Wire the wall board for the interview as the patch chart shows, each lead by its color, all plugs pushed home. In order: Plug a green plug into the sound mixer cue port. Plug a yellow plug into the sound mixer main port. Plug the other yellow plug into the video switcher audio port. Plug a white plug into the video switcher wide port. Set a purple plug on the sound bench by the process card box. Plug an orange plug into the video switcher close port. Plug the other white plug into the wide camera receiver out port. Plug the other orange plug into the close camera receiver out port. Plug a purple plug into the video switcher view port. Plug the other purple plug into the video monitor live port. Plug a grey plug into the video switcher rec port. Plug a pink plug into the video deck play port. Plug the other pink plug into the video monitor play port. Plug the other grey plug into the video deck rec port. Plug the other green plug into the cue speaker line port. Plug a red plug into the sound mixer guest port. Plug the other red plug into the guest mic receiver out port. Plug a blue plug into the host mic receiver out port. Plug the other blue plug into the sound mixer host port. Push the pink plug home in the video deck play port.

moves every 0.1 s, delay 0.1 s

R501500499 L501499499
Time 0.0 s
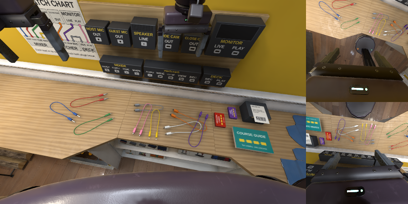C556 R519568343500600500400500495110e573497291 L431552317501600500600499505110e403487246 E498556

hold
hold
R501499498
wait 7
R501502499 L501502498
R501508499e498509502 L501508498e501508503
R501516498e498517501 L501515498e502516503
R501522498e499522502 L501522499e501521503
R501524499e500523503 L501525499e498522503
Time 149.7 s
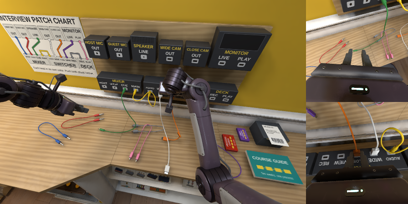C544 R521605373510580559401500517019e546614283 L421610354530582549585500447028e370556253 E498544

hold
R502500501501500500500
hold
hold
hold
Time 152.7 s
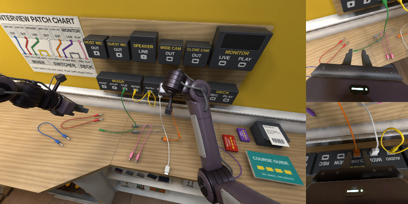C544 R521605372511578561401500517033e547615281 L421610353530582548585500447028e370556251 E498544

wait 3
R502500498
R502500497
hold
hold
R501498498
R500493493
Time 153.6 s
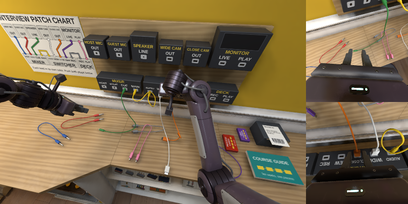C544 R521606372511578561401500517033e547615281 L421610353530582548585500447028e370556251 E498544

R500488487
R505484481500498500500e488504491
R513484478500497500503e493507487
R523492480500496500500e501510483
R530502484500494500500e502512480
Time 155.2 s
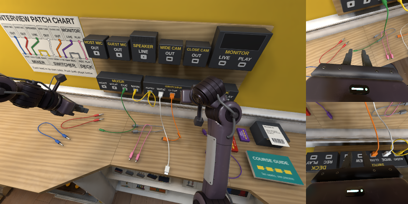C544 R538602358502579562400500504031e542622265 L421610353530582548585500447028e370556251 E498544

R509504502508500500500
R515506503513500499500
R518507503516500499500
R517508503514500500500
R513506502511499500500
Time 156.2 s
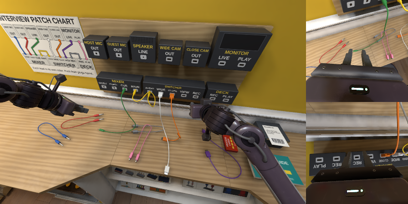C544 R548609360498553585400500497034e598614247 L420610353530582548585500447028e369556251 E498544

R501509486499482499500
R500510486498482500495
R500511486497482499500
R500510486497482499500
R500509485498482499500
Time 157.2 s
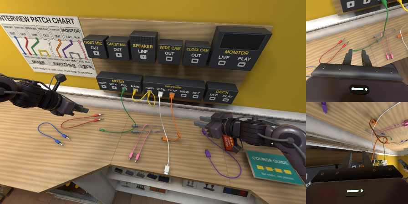C544 R549621345447558562424501435032e610605236 L420610353530582548585500447028e370556252 E498544

R494508482498483496500
R491507480498483495500
R490506479498483494500
R490506480498483494500
R490506480498483494504e513480516
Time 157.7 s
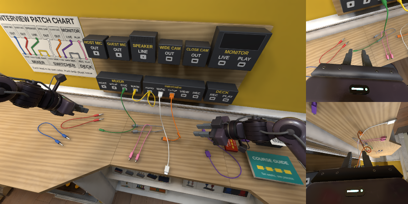C544 R545625335435564540450503413032e615598240 L420610353530582548585500447028e369556252 E498544

R491506480499483494500e515474517
R491506480499483494500e513475518
R491506480498484494500e508479520
R492506479498484494505e504484520
R493505479498483494500e501489521
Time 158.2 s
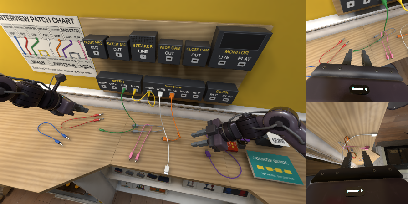C544 R540629324434573516480504402036e621586249 L420610353530582548585500447028e369556252 E498544

R493504479498483494497e497495523
R492504481499483494500e494499523
R491506481499483494507e492502525
R490506483499483494500e490503526
R488506484500483495500e489502526
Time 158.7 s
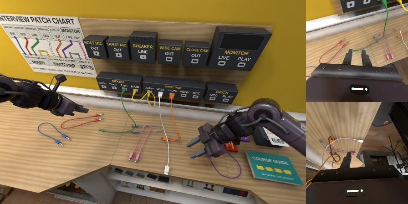C544 R535632314441581494513502401037e620583260 L420610353530582548585500447028e369556251 E498544

R486507486501483496500e490498526
R485509487502483496500e489496526
R484508488503483496500e487495527
R483508488503483496500e486494527
R484508488503483497500e485494528
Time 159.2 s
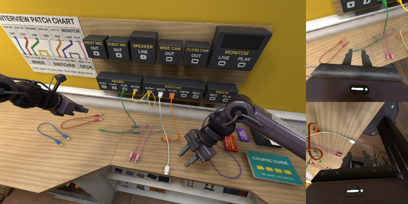C544 R527637306453586478545502411034e615581274 L420610353530582548585500447028e370556251 E498544

R484508488503483497500e483494527
R484508489502483497500e480494528
R484507490503483497500e478493528
R484508490503483496500e476493527
R485508490503483497500e474493526
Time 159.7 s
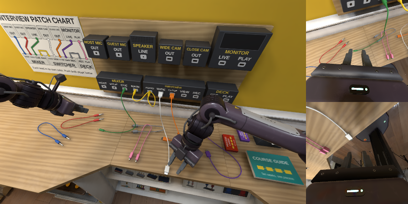C544 R518641301468590470572502430034e605577288 L420610353530582548585500447028e370556251 E498544

R486510490502482497500e474492524
R489515493502482498500e473492522
R493522498500483499500e475491519
R497526502499485500500e477491516
R500523503499488501500e482491512
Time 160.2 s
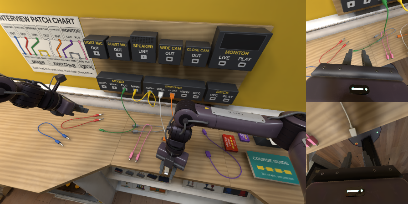C544 R511650297484592464591500458034e591573301 L421610353530582548585500447028e370556251 E498544

R501516502499492501500e487493508
hold
hold
hold
R501500499
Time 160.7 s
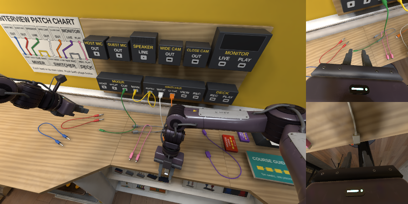C544 R511657298488591461595500470034e586571304 L421611353530582548585500447028e370556251 E498544

hold
hold
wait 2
R501500499
R501501501e497495503
R502502503
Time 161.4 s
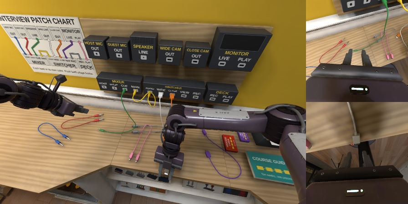C544 R511657298488591461595500470034e586571304 L421611353530582548585500447028e370556251 E498544

R502502504e497495503
R503503504
R503503504501499500500e497495503
R503502503
R503502503
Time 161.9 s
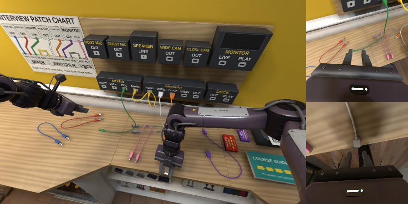C544 R512658301488591461596500471034e585567305 L421610353530582548585500447028e370556251 E498544

R503502504e497496502
R503503504
R503503504e496495502
R503503503
R502502503
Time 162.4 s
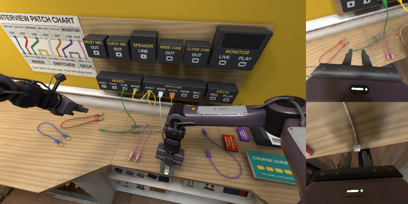C544 R513660303488591461596500471034e584566306 L421610353530582548585500447028e370556251 E498544

R503502503
R503502503500500500503
R503502503
R503502503
R502502503
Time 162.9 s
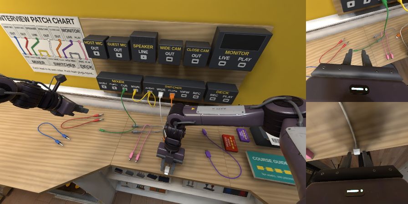C544 R514662306488591461596500471034e584566306 L421611353530582548585500447028e370556251 E498544

R502503502501500500497
R502503502
hold
hold
R500499499500500500505
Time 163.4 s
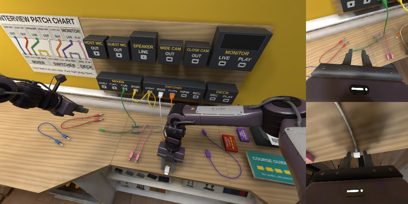C544 R515663307488592462596500471037e583566306 L421611353530582548585500447028e370556251 E498544

hold
hold
hold
R502499499500500500468
hold
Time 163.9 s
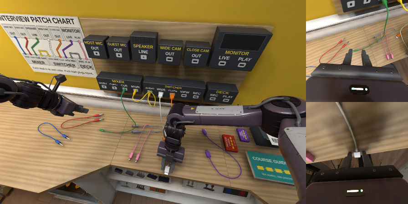C544 R514663307488592462596500471025e583566306 L421611353530582548585500447028e370556251 E498544

R501500499
hold
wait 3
R498493497500502501500
R495485493500504501500
R492475490500507500500
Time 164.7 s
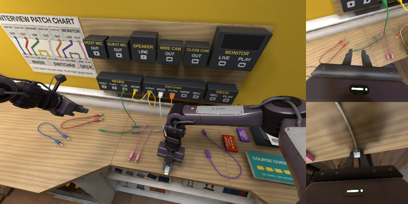C544 R514662307488591462595500470019e584566306 L421611353530582548585500447028e370556251 E498544

R489468489500509500500
R488466492500512500500
R488467497499515500500e507489498
R488471501499516501500
R489475504500517501500
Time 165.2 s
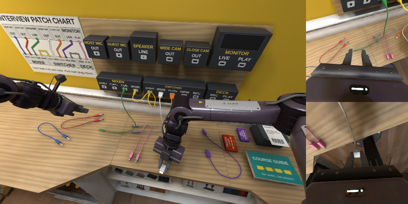C544 R508646303480592465587500451019e589561305 L421611353530582548585500447028e370556251 E498544

R490476505500517500500
R490476505500517500500
R490475505500517500500
R490475506500517500500
R491475506500517501500
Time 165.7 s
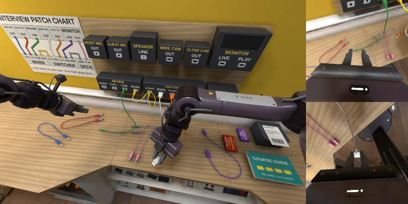C544 R502632306470592473567500426019e593559303 L421611353530582548585500447028e370556251 E498544

R491476506500517501500
R491476506500517500500
R491476505500517500500
R490476505500517500500e497489502
R489475506500517500500e496483503
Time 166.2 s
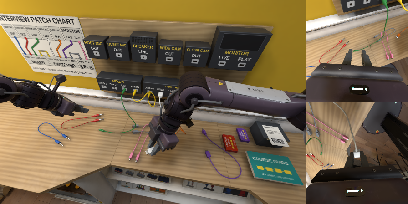C544 R496619310462591485539501408019e594556302 L421611353530582548585500447028e370556251 E498544

R490475506500517500500e495479502
R492476507500517500500
R496478509500517501500e498483499
R500480512500517501500e500480497
R503480514500517500500
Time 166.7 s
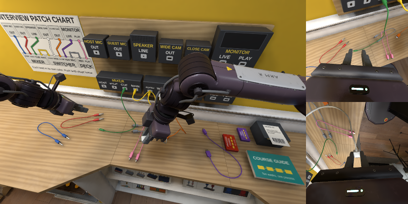C544 R491605314459591498507500400019e592545303 L421610353530582548585500447028e370556251 E498544

R504481515500517500500
R504481516500517500500e498485498
R505482516500517500500e498479496
R505482516501517500500
R505482516501518500500e495483497
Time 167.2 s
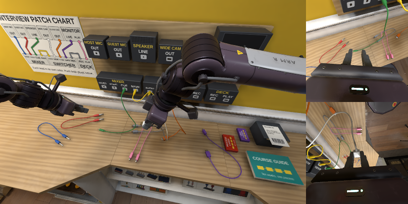C544 R492596323461591511474500403019e592536301 L421610353530582548585500447028e370556251 E498544

R504482516500518500500e493478496
R504482515500517500500e493477495
R505482516500517500500e492478495
R505482516500517500500
R505481515500517500500e489482497
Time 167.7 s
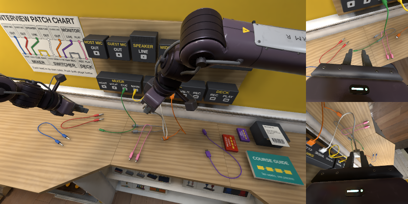C544 R494586333467591523443500418019e589525298 L421610353530582548585500447028e370556251 E498544

R505481514500517500500e488478494
R505481514501517500500e487477492
R505481514501517500500e486478492
R506482515500517500500e485479492
R508484514500517500500e485480492
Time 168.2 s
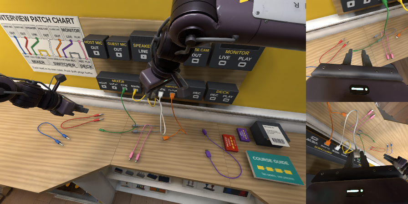C544 R496576342476591533420501441019e583513295 L421610353530582548585500447028e370556251 E498544

R510486513500517500500e486482492
R512487513500517500500e486484493
R514489513501517500500
R514490512500517500500e486490495
R514490512500518500500e483487493
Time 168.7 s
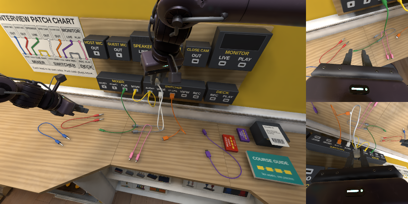C544 R501569350488591539405500470019e577504290 L421610353530582548585500447028e370556251 E498544

R513489512500517500500
R514489511500517500500e483491497
R516491513500517500500e481490495
R515491517501516500500
R514493521501513500500
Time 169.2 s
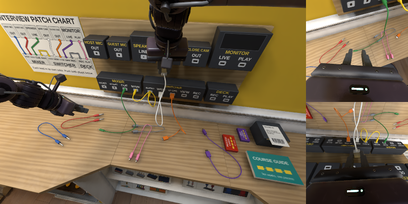C544 R509563358501592540400500503019e569498286 L421610353530582548585500447028e370556251 E498544

R510496520500508499500
R506499516
R503499508
hold
hold
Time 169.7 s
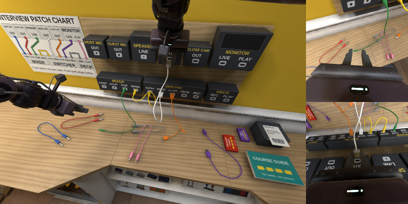C544 R513561367508592539401501516019e563499288 L421610353530582548585500447028e370556251 E498544

hold
R501500499
hold
hold
hold
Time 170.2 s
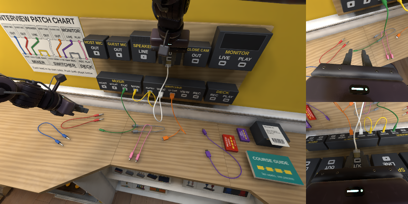C544 R512561367507591540401501516019e563499289 L421610353530582548585500447028e370556251 E498544

hold
hold
R501499499500501501500
R502499501
R502499502
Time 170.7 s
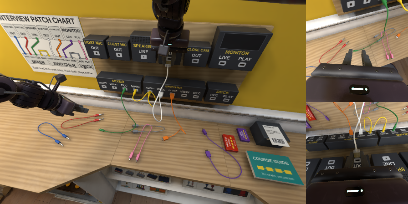C544 R512561367507592540401500517019e563499289 L421610353530582548585500447028e370556251 E498544

R502498503
R502498503
R503498503500500501500
R503498503
R503499502
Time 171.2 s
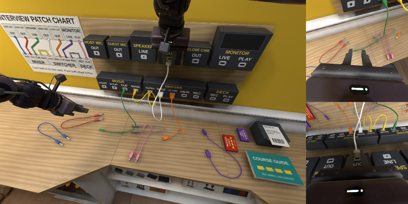C544 R513561370506592539401500517019e562499289 L421610353530582548585500447028e370556251 E498544

R502500501
R502499500
R502499500
R502499501
hold
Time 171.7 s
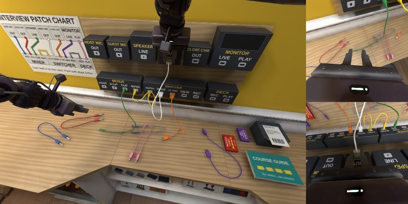C544 R513561371506592539401500517019e562500290 L421610353530582548585500447028e370556251 E498544

R502499501
R502498501
R502498501
hold
R501499499
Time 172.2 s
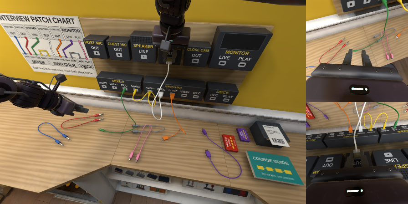C544 R514561372506592539401500517019e561500290 L421610353530582548585500447028e370556251 E498544

hold
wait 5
R502499500
R502499501
R502499502
R502499503
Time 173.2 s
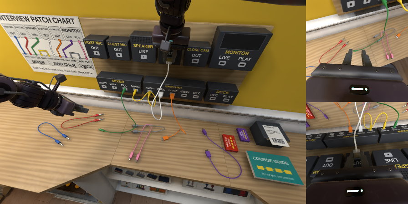C544 R514561372506592539401500517019e561500291 L421610353530582548585500447028e370556251 E498544

R502499503
R503499504
hold
R503499505
hold
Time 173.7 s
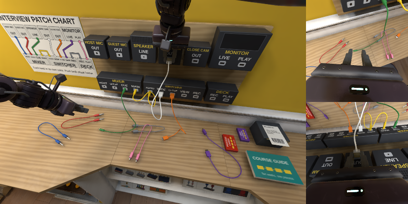C544 R514561373506592538401500517019e561501291 L421610353530582548585500447028e370556252 E498544

R503499506
hold
R503499504
R503499504
R503499505
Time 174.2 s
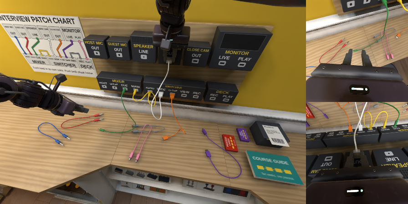C544 R514561374506592538401500517019e560501292 L421610353530582548585500447028e370556252 E498544

R503499506
hold
hold
R503499505
R503499503
R502499501
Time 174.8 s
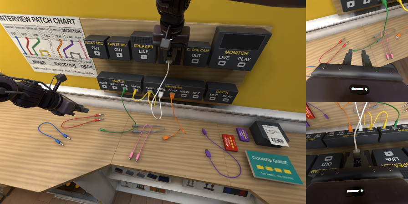C544 R514561374506592538401500517019e559501293 L421610354530582549585500447028e370556253 E498544

R502499499
hold
R502499499
hold
hold
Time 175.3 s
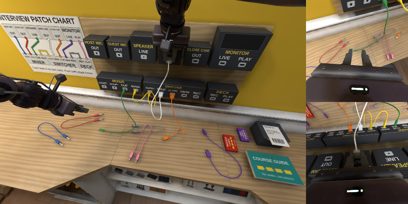C544 R514561373506592539401500517019e561501291 L421610353530582548585500447028e370556251 E498544

R502499499501500500515
R502499499501500500513
hold
hold
hold
hold
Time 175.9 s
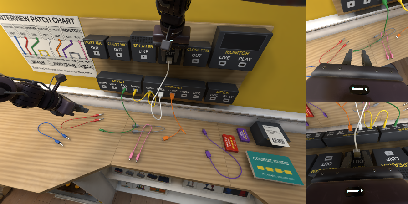C544 R514561373506592540401500517034e561501291 L421610353530582548585500447028e370556251 E498544

hold
hold
R501492495 L506502497501501500500
R502485491500499500500 L513505496501503499500
R508482484501495500506e510487485 L520508493502506498500
R517485477501490500500 L526510492503507497504
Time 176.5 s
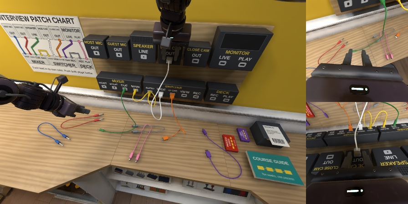C544 R514557371506592540401500516032e561499289 L423612352532582548584500445028e370557251 E498544

R526497475501487500500e542495481 L529512491503507497500
R530510477502484501503 L530513492502508498500
R530516479502483501500 L529513493502508498500
R529516479502483500500 L528513493503508497503
R528515478502483500500 L527514492503508497500
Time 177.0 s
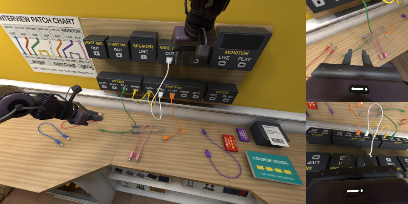C544 R526558360495590543400499490035e585498279 L438619349543578547575499434032e370559252 E498544

R528516477502483500500e545526484 L527513491503507497500
R526517478502483500500 L527512491503507497500
R524519479502483501500 L528513491503508497500
R518524481502483502505e535538486 L528513492503508497500
R513528483503484503503 L527513492503508497505
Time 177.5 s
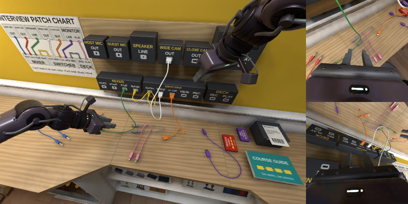C544 R541568349480588543409500458035e610512268 L453627345554572544564499423031e371563255 E498544

R510530484504484504500 L527514491503508497500
R508530484504484504500 L527513491503507497500e507508513
R508530483503484504500e520542483 L528512494502507498500
R509530482503484504500 L528510498502507498497
R510531482504483504500 L527510501501506497500
